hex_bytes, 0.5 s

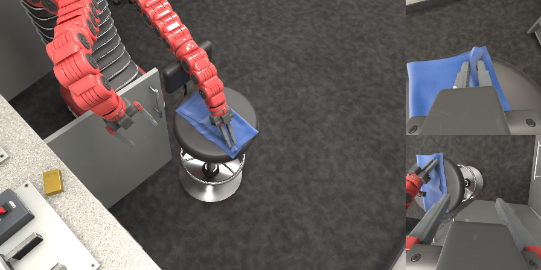R -164 836 466, 36 93 4, -73 31 -60, 80. L 131 1116 583, 37 76 -53, -82 -1 -58, 14. Camera 1716, 2 88 48, 100 -2 0

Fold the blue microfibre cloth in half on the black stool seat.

7FD7FA8028007FF7FE00083B7EA7E380E810802E75
